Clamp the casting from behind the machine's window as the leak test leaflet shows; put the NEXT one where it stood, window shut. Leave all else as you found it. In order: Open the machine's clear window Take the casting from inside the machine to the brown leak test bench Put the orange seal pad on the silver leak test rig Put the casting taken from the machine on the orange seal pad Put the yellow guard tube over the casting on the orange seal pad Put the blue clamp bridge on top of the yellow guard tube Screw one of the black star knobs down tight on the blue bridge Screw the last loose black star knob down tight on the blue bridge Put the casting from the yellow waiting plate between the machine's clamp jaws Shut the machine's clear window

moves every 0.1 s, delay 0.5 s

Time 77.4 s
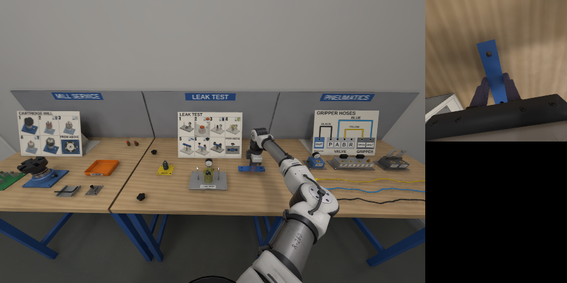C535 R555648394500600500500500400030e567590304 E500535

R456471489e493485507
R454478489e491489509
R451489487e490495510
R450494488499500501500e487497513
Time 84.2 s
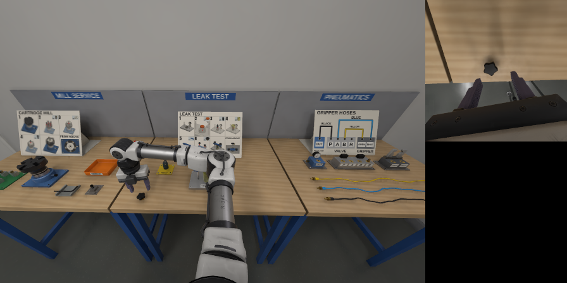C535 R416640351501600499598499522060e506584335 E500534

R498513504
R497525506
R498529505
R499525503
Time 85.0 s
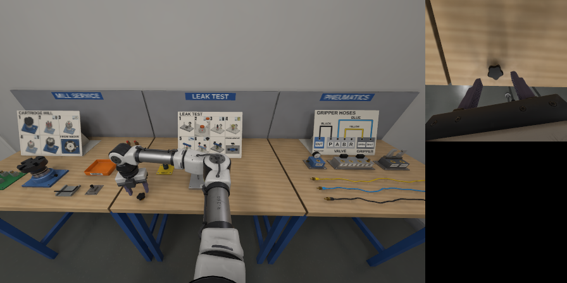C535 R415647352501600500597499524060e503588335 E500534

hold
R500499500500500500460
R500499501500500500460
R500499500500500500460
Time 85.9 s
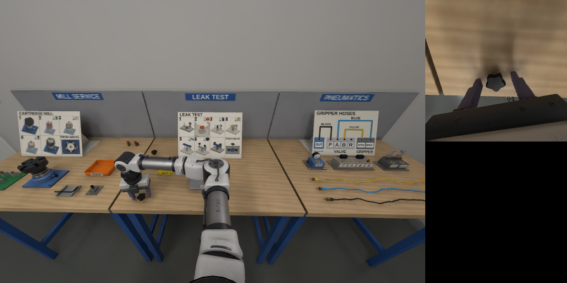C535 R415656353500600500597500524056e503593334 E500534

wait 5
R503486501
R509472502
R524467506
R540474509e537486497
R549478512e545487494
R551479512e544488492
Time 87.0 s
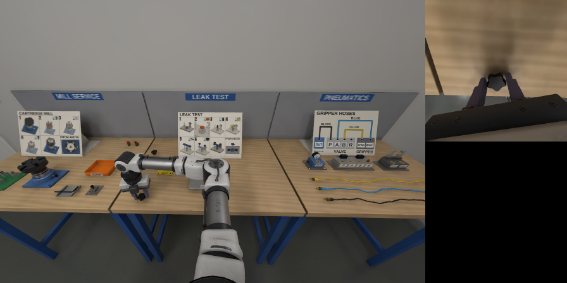C535 R415656353500600500597500524039e503593334 E500534

R551478512e542489490
R551479512e541490488
R551479513e538491486
R551479513e536489485
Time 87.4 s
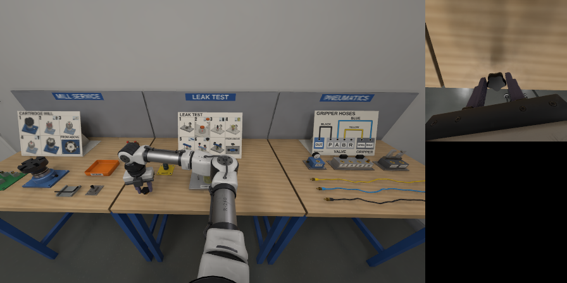C535 R424645355500600500597500524039e512588334 E500534

R551479512
R551479512
R552482513501500499500
R553485513e532493479
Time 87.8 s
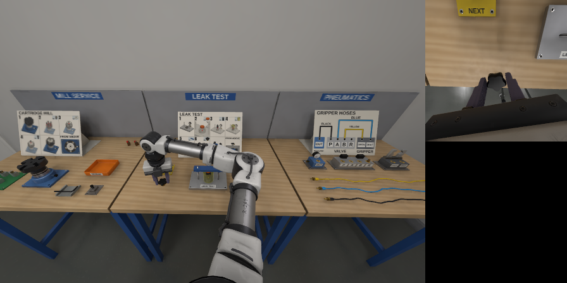C535 R444636360500600500597501523039e530583330 E500534

R554491513e531494478
R554496513e527497479
R555500514e525500479
R554502513
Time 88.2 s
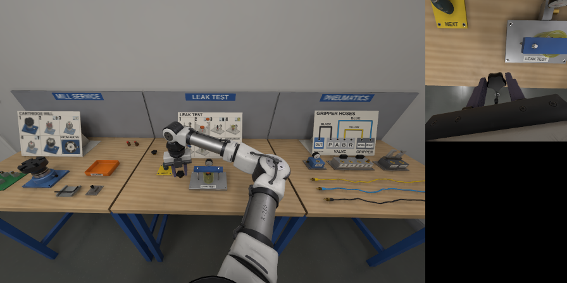C535 R465628365499600499597501523039e545581323 E500534

R549504512
R541509510
R525508506
hold
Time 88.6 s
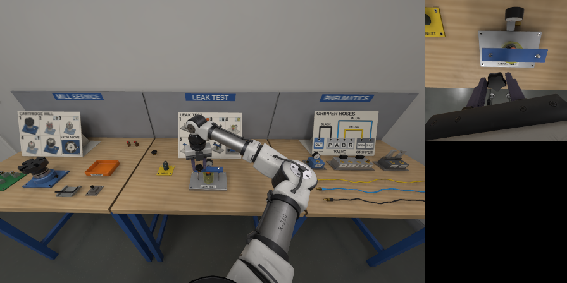C535 R487624370500600500597500524039e557579315 E500535

hold
hold
R500500500
hold
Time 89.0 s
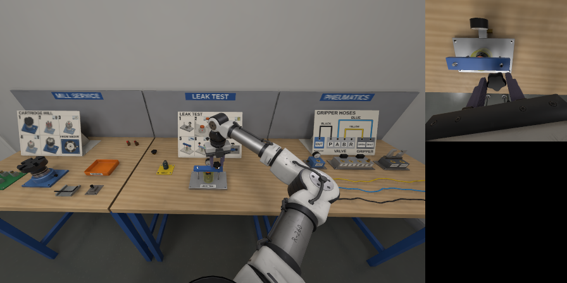C535 R507625375500600500597500524039e565580307 E500534

R499500502
R499501504
R498502505
R498502505
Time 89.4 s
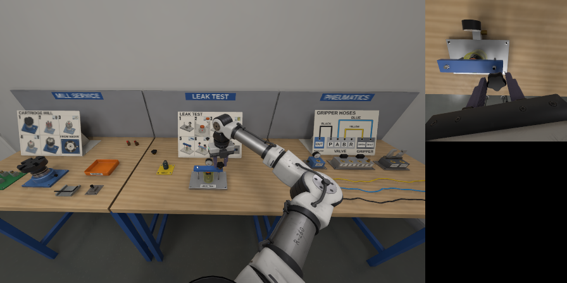C535 R510626376500600500597500524039e566581306 E500534

R498501505e497496503
R499501505
R499501504
R498503504
R499503503
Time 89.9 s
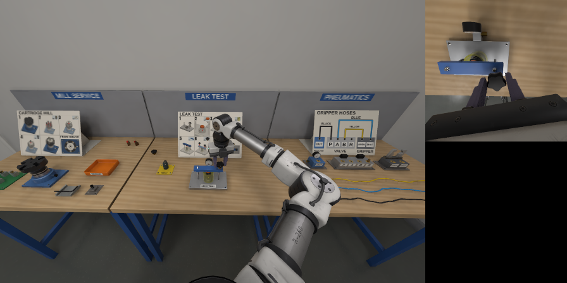C535 R509626377500600500597500523039e565581307 E500534

R499504501
R500505500
R500505500
R500505500
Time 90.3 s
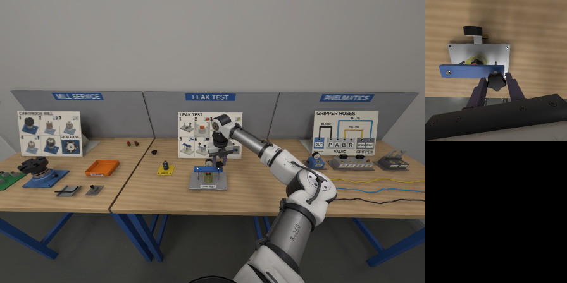C535 R509627379500600500597500523039e564581309 E500534

R500500500
hold
hold
hold
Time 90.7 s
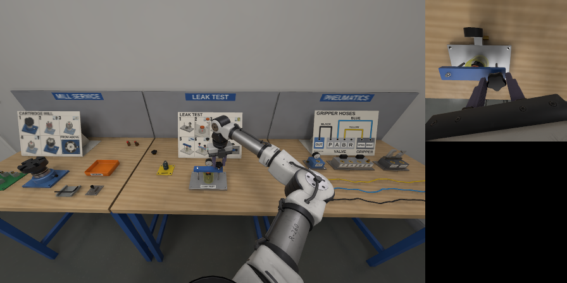C535 R508629380500600500597500524039e563582309 E500534

hold
hold
R500500500500524500500
R500500500499549500500e499500501
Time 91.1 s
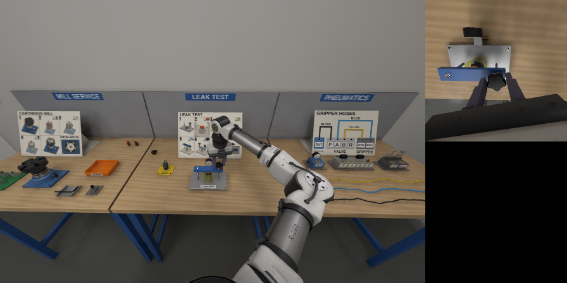C535 R508629379500600500597500524039e563582309 E500534

R500500500499562501500
R500500501499562501500
R499500501499562501500
R499500501500563501500
R499500501500563501500
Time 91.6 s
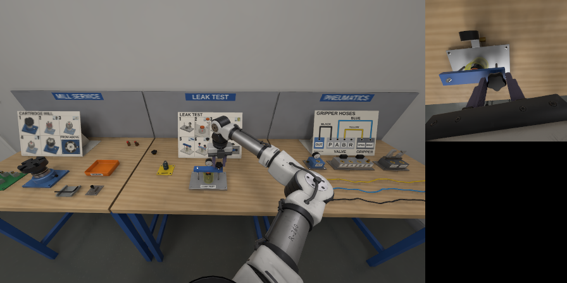C535 R508629380501600500600499502039e563582309 E500534

R499500501499563501500
R499500502500562501500
R499500502500562501500
R500500502500563501500
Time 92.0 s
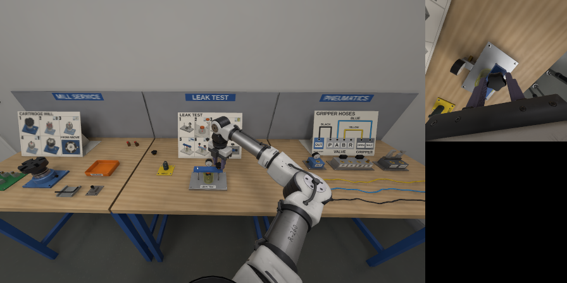C535 R508630380501600500566499424039e563584309 E500534

R500500502500563501500
R500500502500563502500
R500500503500563502500
R500500503500563502500
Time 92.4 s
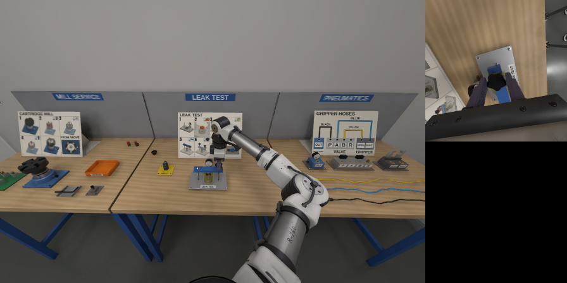C535 R508630379501600500483500401039e563587310 E500534

R500500503500563502500
R500500502500563502500
R501500502500562502500
R501500502500562502500
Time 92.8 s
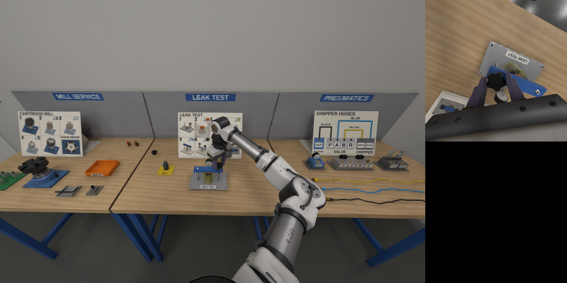C535 R509630379501600500413501451039e562590310 E500534

R501499502501563502500
R501499502501563501500e514446493
R501498502501563501500e516433491
R502498501501566501500
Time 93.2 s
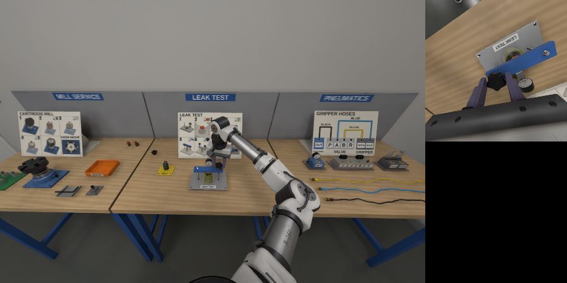C535 R508630379502600499407502536039e561594311 E500534

R502497501501561500500e503489497
R501497501500538500500
R501497501501516500500
hold
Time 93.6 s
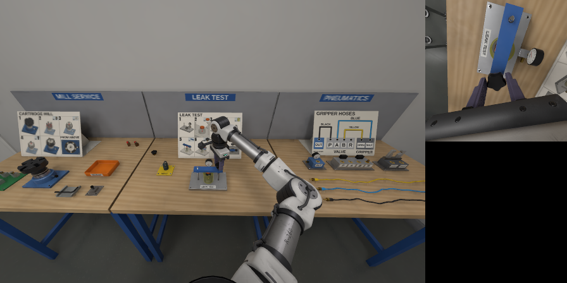C535 R508630379501600499465502594039e561592310 E500535

hold
R500500500500500500500
hold
hold
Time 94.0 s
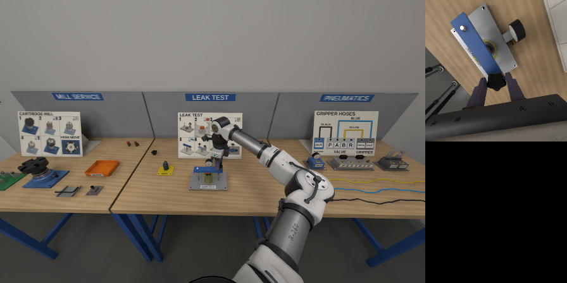C535 R508630379500600499534501594039e563582309 E500534

hold
R500500500500500500515
R500500500500500500509
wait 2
R500500500500498500500
R501499500501480500500
R502498501501456500500e500499500
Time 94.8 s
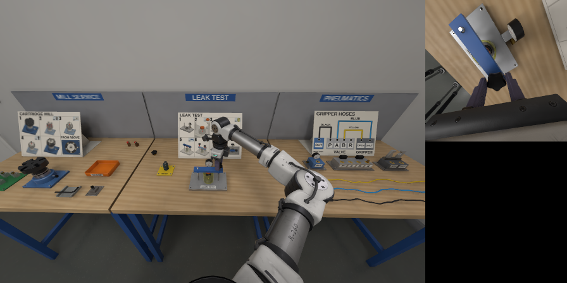C535 R508630379500600499535501594039e563582309 E500534

R501498501501442499500
R500499500501438499500e500499500
R500500500501437500500
R501500500500437500500e499499501
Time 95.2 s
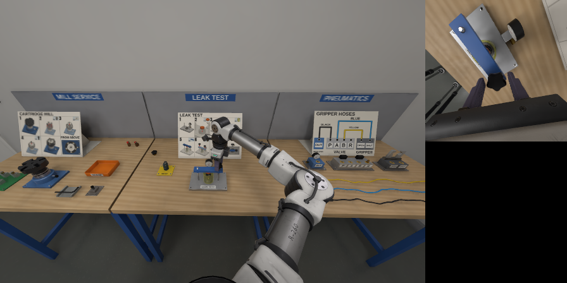C535 R508630379500600499534501594048e563582309 E500534

R500501500500438499500
R500500501501438499500e500499500
R500500501501437500500
R500500500500437500500
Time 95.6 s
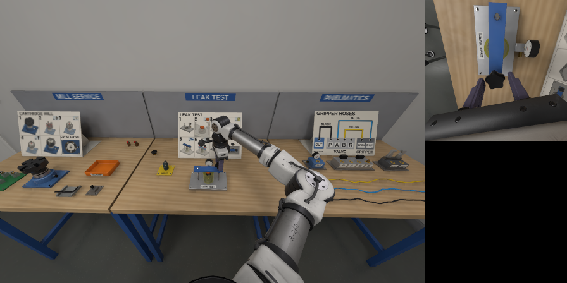C535 R508629380501600500464500593048e563582309 E500534

R499501500500437499500
R499500500501438499500
R500500500501438500500
R501500500500438500500
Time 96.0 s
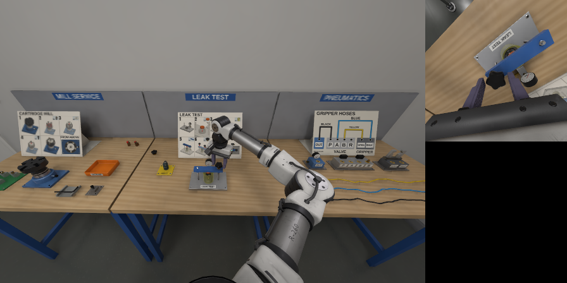C535 R509630380501600500405501532048e563582309 E500534

R500501500500437499500
R499501500501437499500
R499500500501437500500e503488499
R501499500501438500500
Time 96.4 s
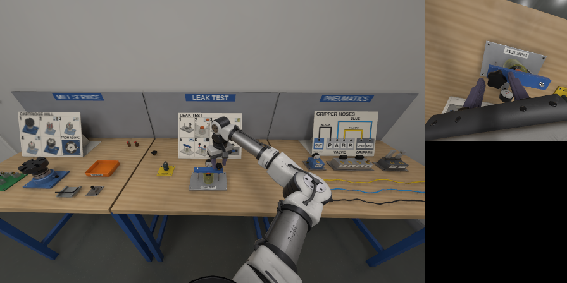C535 R508630380500600500416500446048e563584309 E500534

R501499500501438499500e502492499
R500501500501437500500
R500501500501437500500e501499500
R500500500500438500500
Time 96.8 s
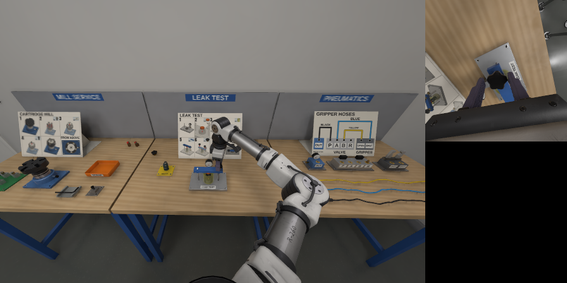C535 R508631380501600499488499401048e563586309 E500534

R500499500501438499500e500499501
R500500500501439499482
R500501500501457500500e501499500
R500500500500481500500
